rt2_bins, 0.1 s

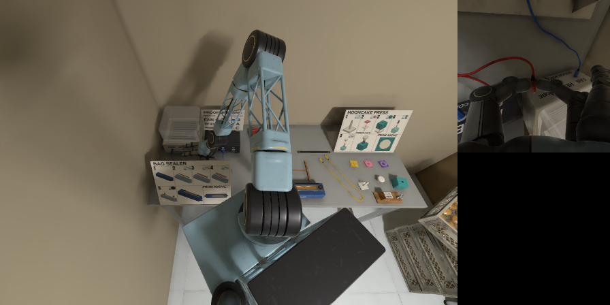R 629 -6 82, 36 32 -88, 47 75 47, 6, tips 0 -16 157, 30 112 167, 0 13 160, -30 112 167. Base. Head -32 57. Camera -1 166 1095, 46 -28 -84, -52 -85 0

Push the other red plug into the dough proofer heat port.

0 135 136 126 130 128 129 255 128 128 128 128 128 128 128 128 128 128 128 128 128 128 128 128 128
